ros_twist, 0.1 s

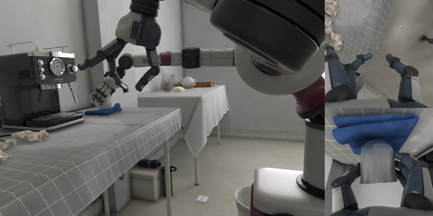R 996 -143 830, 63 8 -77, -12 99 0, 72, tips 0 -48 144, 23 40 146, 0 41 146, -23 36 146. L 520 370 932, 37 -8 -93, -89 -34 -32, 33, tips 0 26 145, 23 -101 131, 0 -24 146, -23 -102 129. Camera 245 823 948, 39 -91 -16, -92 -39 -5

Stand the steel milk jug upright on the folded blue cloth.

right_twist: {linear: {x: 0.000, y: -0.003, z: 0.000}, angular: {x: 0.00, y: 0.00, z: 0.00}}
right_gripper: {position: 0.057}
right_thumb: {thumb_x: 0.000, thumb_y: 0.000, thumb_z: 0.000}
right_index: {index_x: 0.000, index_y: 0.000, index_z: 0.000}
right_middle: {middle_x: 0.000, middle_y: 0.000, middle_z: 0.000}
right_ring: {ring_x: 0.000, ring_y: 0.000, ring_z: 0.000}
left_twist: {linear: {x: 0.001, y: -0.002, z: 0.000}, angular: {x: 0.00, y: 0.00, z: 0.00}}
left_gripper: {position: 0.033}
left_thumb: {thumb_x: 0.000, thumb_y: 0.000, thumb_z: 0.000}
left_index: {index_x: 0.000, index_y: 0.000, index_z: 0.000}
left_middle: {middle_x: 0.000, middle_y: 0.000, middle_z: 0.000}
left_ring: {ring_x: 0.000, ring_y: 0.000, ring_z: 0.000}
